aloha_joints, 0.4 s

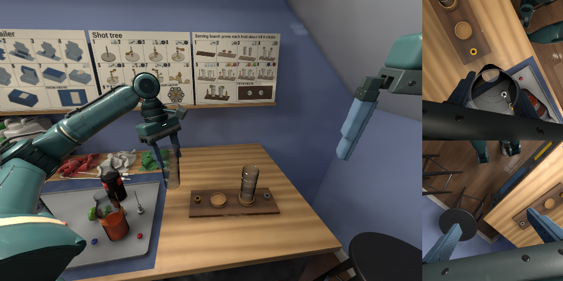R joints 120 29 -71 100 -55 115 -97, 337 -101 406, 0 0 -100, 0 100 0, 110. L joints 75 67 -51 105 104 -110 122, 403 319 239, -4 -22 -97, -99 17 0, 56. Torso joints 435. Base. Head 26 29. Camera 111 40 510, 79 38 -48, 43 -90 0
[1.317, 1.174, -0.888, 1.836, 1.813, -1.918, 2.123, 0.51, 2.094, 0.509, -1.243, 1.740, -0.963, 2.012, -1.690, 1.00, 0.435, 0.000, 0.000, 0.000, 0.450, 0.499]

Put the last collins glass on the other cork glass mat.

[1.340, 0.902, -1.033, 1.694, 1.704, -1.838, 2.035, 0.42, 2.093, 0.511, -1.243, 1.743, -0.963, 2.010, -1.689, 1.00, 0.435, 0.000, 0.000, 0.000, 0.449, 0.499]
